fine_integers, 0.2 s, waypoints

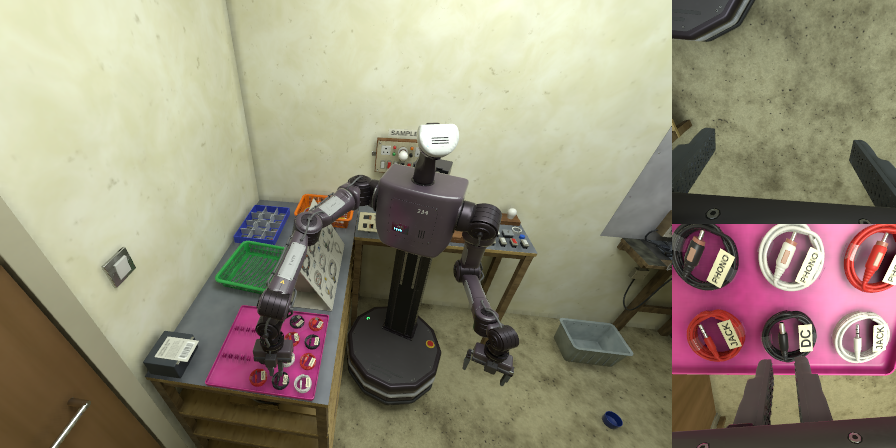R 681 -228 874, 11 5 -99, -43 90 0, 17. L 324 369 780, 0 0 -100, 0 100 0, 110. Base. Camera 1045 167 1818, -72 -37 -59, -46 89 0
68068,-22818,87393,-6637,29472,389,1726,32355,36924,77974,3,-31395,18,11000,0,0,0

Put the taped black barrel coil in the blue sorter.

68081,-22840,86806,-6640,29477,383,1726,32372,36980,77938,2,-31405,16,11000,-2,-17,5
